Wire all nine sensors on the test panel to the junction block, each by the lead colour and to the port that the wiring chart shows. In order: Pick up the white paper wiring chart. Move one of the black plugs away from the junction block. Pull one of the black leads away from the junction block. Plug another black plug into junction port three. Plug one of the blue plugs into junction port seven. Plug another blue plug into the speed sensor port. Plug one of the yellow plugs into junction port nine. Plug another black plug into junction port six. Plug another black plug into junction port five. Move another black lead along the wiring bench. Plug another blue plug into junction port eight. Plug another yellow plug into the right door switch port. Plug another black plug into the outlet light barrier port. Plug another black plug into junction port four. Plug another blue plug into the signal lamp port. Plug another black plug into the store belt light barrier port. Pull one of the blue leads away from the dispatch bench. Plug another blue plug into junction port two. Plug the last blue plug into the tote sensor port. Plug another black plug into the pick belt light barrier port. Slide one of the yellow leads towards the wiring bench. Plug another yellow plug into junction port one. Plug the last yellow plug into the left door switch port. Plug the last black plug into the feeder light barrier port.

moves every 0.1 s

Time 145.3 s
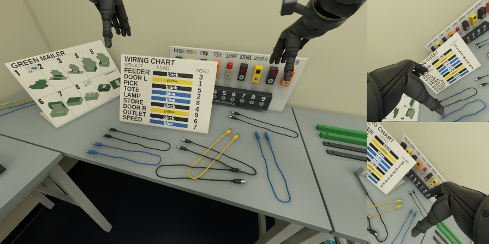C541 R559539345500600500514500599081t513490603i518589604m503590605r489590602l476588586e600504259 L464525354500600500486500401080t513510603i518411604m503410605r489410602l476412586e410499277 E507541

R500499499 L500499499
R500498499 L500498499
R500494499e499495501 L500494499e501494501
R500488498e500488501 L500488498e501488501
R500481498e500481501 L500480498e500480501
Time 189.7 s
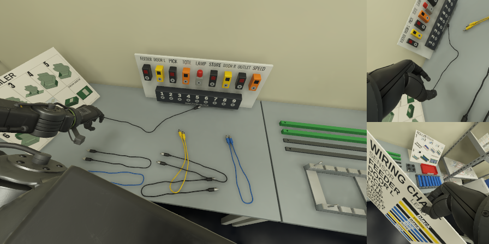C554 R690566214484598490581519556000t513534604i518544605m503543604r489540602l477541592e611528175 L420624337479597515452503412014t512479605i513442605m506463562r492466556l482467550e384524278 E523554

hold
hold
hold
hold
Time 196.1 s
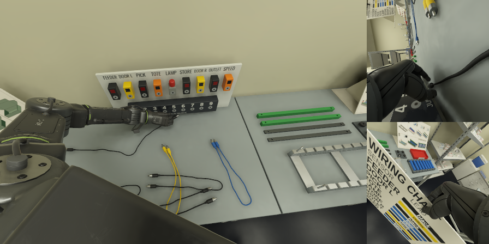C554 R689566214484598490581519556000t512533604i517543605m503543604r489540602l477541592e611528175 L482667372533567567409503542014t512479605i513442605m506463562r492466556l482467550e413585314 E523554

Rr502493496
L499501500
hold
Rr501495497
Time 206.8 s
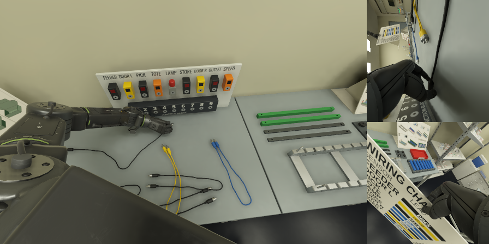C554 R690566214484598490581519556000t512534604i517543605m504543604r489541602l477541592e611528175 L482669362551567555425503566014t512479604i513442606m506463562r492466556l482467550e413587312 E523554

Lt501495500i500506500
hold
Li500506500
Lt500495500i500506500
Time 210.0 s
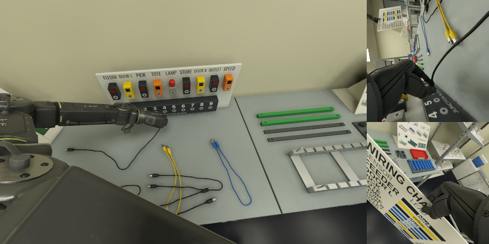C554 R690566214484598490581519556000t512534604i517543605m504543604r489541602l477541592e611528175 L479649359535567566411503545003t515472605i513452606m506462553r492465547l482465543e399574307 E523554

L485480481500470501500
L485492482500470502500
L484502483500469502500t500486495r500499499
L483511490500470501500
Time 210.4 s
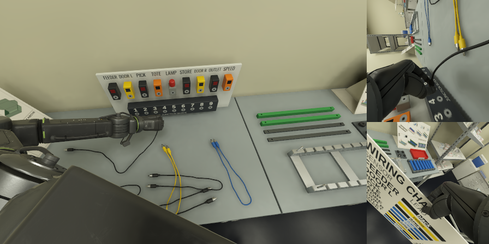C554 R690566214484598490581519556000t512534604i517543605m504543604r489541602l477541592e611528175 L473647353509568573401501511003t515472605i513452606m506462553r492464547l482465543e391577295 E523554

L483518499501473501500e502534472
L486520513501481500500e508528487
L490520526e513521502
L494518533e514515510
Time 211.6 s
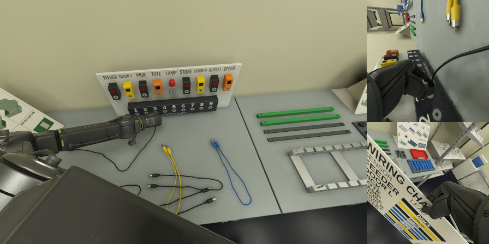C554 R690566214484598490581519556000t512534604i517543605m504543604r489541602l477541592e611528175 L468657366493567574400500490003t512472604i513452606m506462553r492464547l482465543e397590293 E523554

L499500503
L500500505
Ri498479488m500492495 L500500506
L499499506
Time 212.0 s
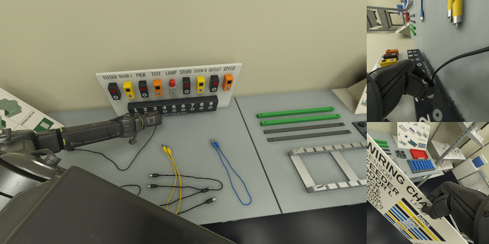C554 R690566214484598490581519556000t513534604i518543605m504543604r489541602l477541592e611528175 L468657367493567574400500490003t512472604i513452606m506462553r492464547l482465543e397590293 E523554

L498500505
L498499505
L498500505
L498500505
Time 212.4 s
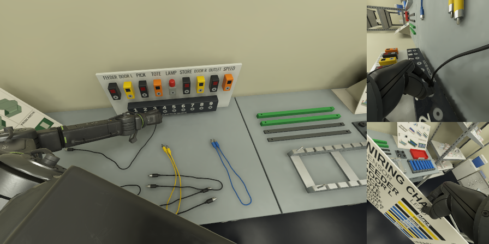C554 R690566214484598490581519556000t513533604i518543605m503543604r489542602l477541592e611528175 L468657369493567574400500490003t513472604i513452606m506462553r492464547l482465543e398590295 E523554

hold
hold
L498500502
hold
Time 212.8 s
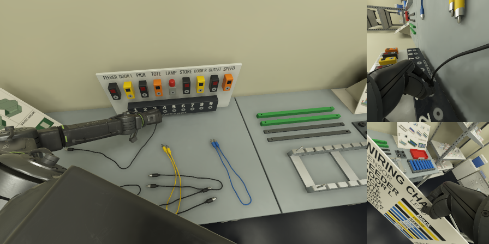C554 R690566214484598490581519556000t513533604i518543605m503543604r489541602l477541592e611528175 L468657370493567574400500490003t513472604i513452606m506462553r492464547l482465543e398590296 E523554

hold
Lt501478491i504522489r500500501
Lt503468484i507531481
L497500504i507532481
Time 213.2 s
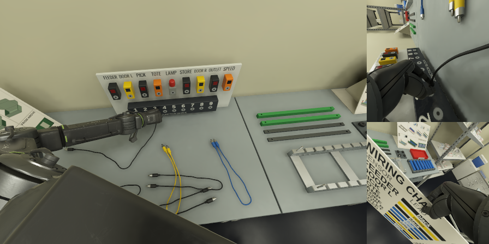C554 R690566214484598490581519556000t513533604i518543605m503543604r489541602l477541592e611528175 L468657370493567574400500490002t513472604i514453605m506462553r492464548l482465543e398590295 E523554

L496500507t503467483
L494501509r499500499
L494501511
hold
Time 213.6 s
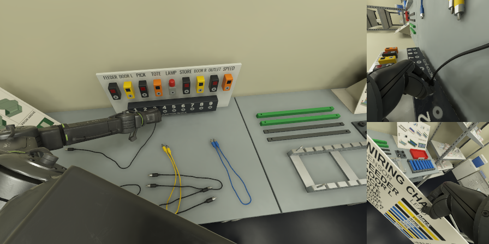C554 R689566214484598490581519556000t513533604i518543605m503543604r489542602l477541592e611528176 L467657372493568573400501491001t514471604i514452606m506462553r491464547l482465543e398589297 E523554

L495500509
hold
hold
hold
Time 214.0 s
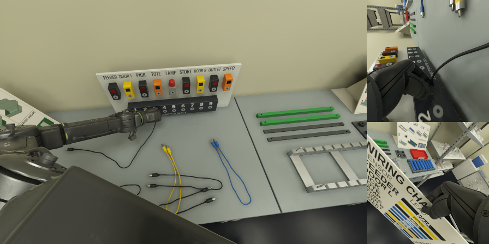C554 R689566214484598490581519556000t513533604i518543605m503543604r489542602l477541592e611528176 L467657372494568573400501491001t513471604i514452606m506462553r491464547l482465543e398589297 E523554

L497501503
L499501500
L500500497
L501500496
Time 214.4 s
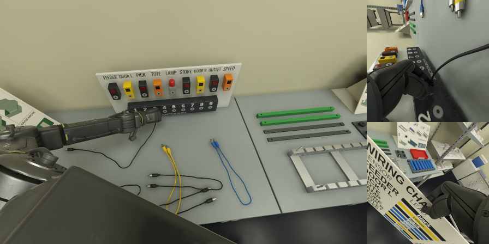C554 R689566214484598490581519556000t513533604i518543605m503543604r489541602l477541592e611528175 L467657372493567574400500490001t512471604i513452606m506462553r491464547l482465543e398589296 E523554

L501499496
Lt503475489i505526486l500500499
Lt504476489
Lt504473487i506528484
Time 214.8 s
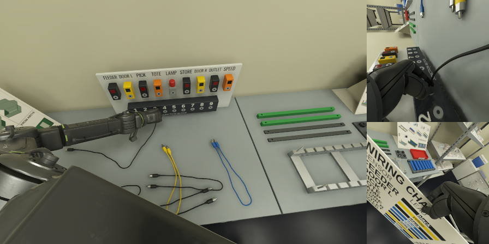C554 R690566214484598490581519556000t513533604i518543605m503543604r489542602l477541592e611528175 L468657371493567574400500490002t512472604i514452606m506462553r491464547l481465543e399589295 E523554

Lt505470485i506531482
Lt505468483i507532480
L499500498t502483494i503518493
L499500500t500501500i501500500
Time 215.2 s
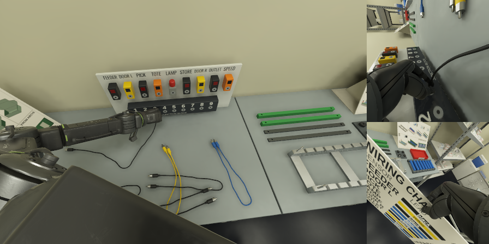C554 R690566214484598490581519556000t513533604i518543605m503543604r489542602l477541592e611528175 L468657371493567574400500490002t512472604i514452606m506462553r491464547l481465542e399589295 E523554

L499500502i500499500
Lt500502500i499499500
Lt500501500i499498500
Rm501493496r501496499 Lt500502500i499497500
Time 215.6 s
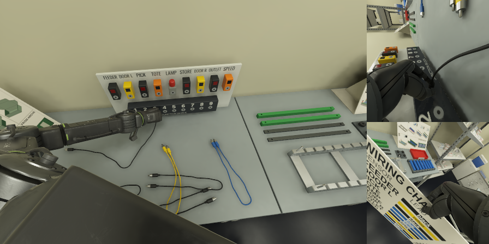C554 R690566214484598490581519556000t513533604i518543605m504543604r489542602l477541592e611528175 L468657372493567574400500490006t512475604i514450606m506462553r491464547l481465542e399589296 E523554

Lt500507499i499492499m500501503r500501503l501502502
Ll501502504
Rm499492495r501495498 L499495497t501503500m500501506r500502506
L499487493l500500505
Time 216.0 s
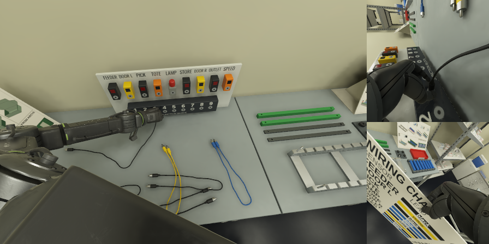C554 R690566214484598490581519556000t513533604i518543605m503543604r490541603l477541592e611528175 L468656371493567574400500490015t512481604i513442605m506463558r491466551l482467546e399589296 E523554

L502480488500501500500t501498501m499500505r500500503
Rm502495497 L507475484501503500500m500500502r500500502
L517474480502506500500t500499500m500500502
L531474475503511499500m500500502r500500502l501500501
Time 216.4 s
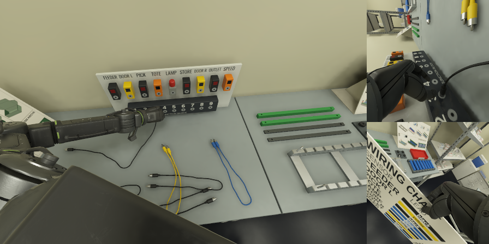C554 R690566214484598490581519556000t513533604i518543605m504543604r490541603l477541592e611528175 L472648366496566575400500494013t513479605i513442605m506464561r491466554l482467549e396585296 E523554

Rm501494497 L542474471504515499500
Rm500493496 L548474469504517499500
L550474468504518499500
L550474468504519499500
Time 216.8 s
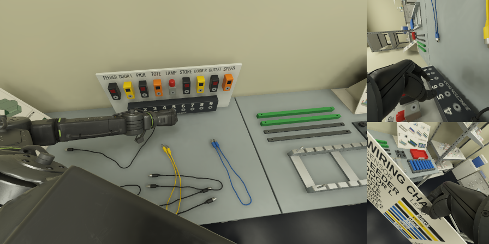C554 R690566214484598490581519556000t513533604i518543605m503543604r490541603l477541592e611528175 L489639356511563577401501514013t513479604i513442605m505464562r491466555l482467550e397583299 E523554

L550474468504519499500
Rm501494497 L549474468504519499500
L544476471504517499500
L536481476503514499500
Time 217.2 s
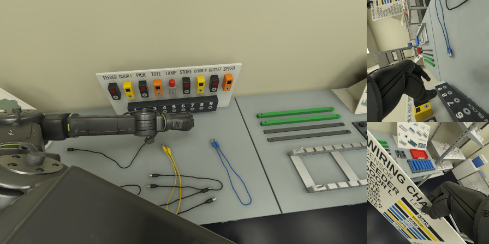C554 R689566214484598490581519556000t513533604i518543605m503543604r490541603l477541592e611528175 L504632346526559576405500532013t513479604i513442605m505464562r491466555l482467550e401584304 E523554

L524487484502509499500
L512493492501505499500
hold
hold
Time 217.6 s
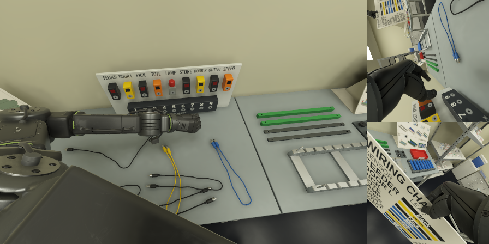C554 R689566214484598490581519556000t513533604i518543605m503543604r490541603l477541592e611528175 L511628342532557575408500540013t513479604i513442605m505464562r491466555l482467550e404584307 E523554

L498499499
hold
L500500499500499500500
L506505497499495500500
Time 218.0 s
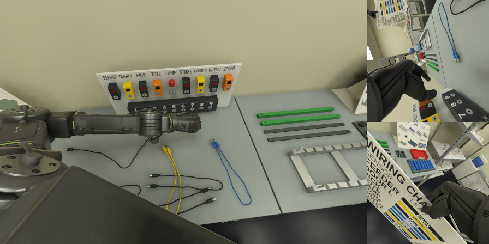C554 R689566214484598490581519556000t513533604i518543605m503543604r490541603l477541592e611528175 L511628342532558575408500539013t513479604i513442605m505464562r491466555l482467550e404584307 E523554

L515512495498489500500
L525521492497481500500
L534528490496474500500
L539535488495469499500
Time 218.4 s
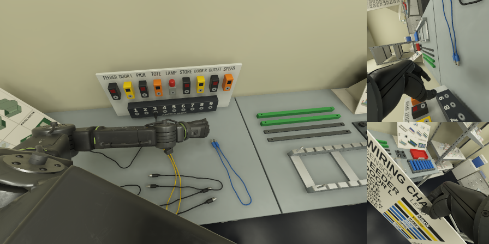C554 R690566214484598490581519556000t513533604i518543605m503543604r490541603l477541592e611528175 L520636340515561578402501518013t513479604i513442605m505464562r491466555l482467550e414598304 E523554

L541540487495467499500
L541545486495466499500e576557460
L539547486496467498500e577544459
L533541487497473498500
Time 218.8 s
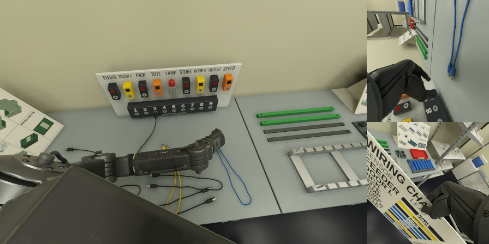C554 R689566214484598490581519556000t513533604i518543605m503543604r490541603l477541592e611528175 L531649337489565575401502484013t513479604i513442605m505464562r491466555l482467550e438618292 E523554

L525533490498480498500
L515520493499488499500
hold
hold
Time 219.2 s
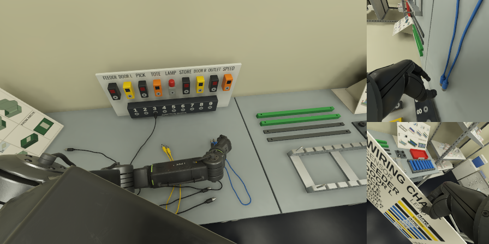C554 R689566214484598490581519556000t513533604i518543605m503543604r490541603l477541592e610528175 L537658334476566571406503466013t513479604i513442605m505464562r491466555l482467550e451623284 E523554

hold
hold
Rt501530483r501494497
L496502501
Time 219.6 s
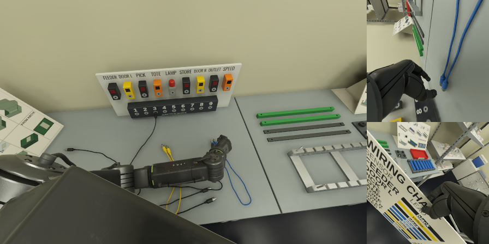C554 R689566214484598490581519556000t513533604i518543605m503543604r490541603l477541592e611528175 L537659334476567571406503466013t513479604i513442605m505464562r491466555l482467550e451623284 E523554

L491507502499499500500
L488512503
L487515503
L490515503500499500500
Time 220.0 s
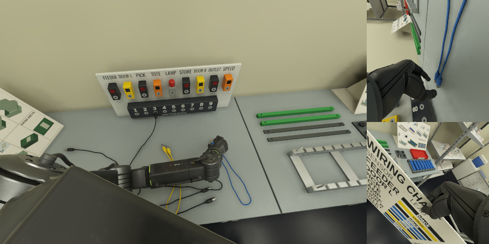C554 R689566214484598490581519556000t513533604i518543605m503542604r490540602l477541592e610528175 L534663335476567570406503465013t513479604i513442605m505464562r491466555l482467550e449623284 E523554

L494514501
L497510500
hold
L500502500
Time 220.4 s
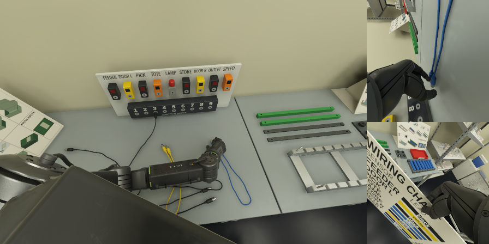C554 R689566214484598490581519556000t513533604i518543605m503542604r490540602l477541592e610528175 L533666335475567570407503464013t513479604i513442605m505464562r491466555l482467550e449623283 E523554

L502501501
L504502502
L506502503
L506502503
